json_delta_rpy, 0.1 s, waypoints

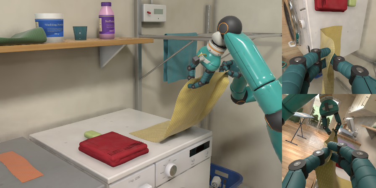R 234 313 1131, -11 99 -3, 90 11 43, 0, tips 0 -6 146, 12 5 147, -12 7 148. L 238 541 1117, 59 -6 -80, 80 -7 59, 0, tips 0 5 147, 12 -5 147, -12 -4 148. Camera -362 1394 1317, 69 -69 -23, -71 -71 0

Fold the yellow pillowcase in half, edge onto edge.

{"right": {"position": {"x": -37.4, "y": -1.2, "z": 7.0}, "rotation": {"roll": 0.3, "pitch": -6.0, "yaw": 4.2}, "thumb": {"thumb_x": 0.0, "thumb_y": 14.6, "thumb_z": -7.6}, "index": {"index_x": 0.0, "index_y": -10.9, "index_z": -5.8}, "middle": {"middle_x": 0.0, "middle_y": -12.7, "middle_z": -6.3}}, "left": {"position": {"x": -37.2, "y": 0.7, "z": 8.6}, "rotation": {"roll": -0.6, "pitch": -3.5, "yaw": 0.1}, "thumb": {"thumb_x": 0.0, "thumb_y": -16.8, "thumb_z": -8.6}, "index": {"index_x": 0.0, "index_y": 11.3, "index_z": -5.2}, "middle": {"middle_x": 0.0, "middle_y": 14.0, "middle_z": -6.6}}}
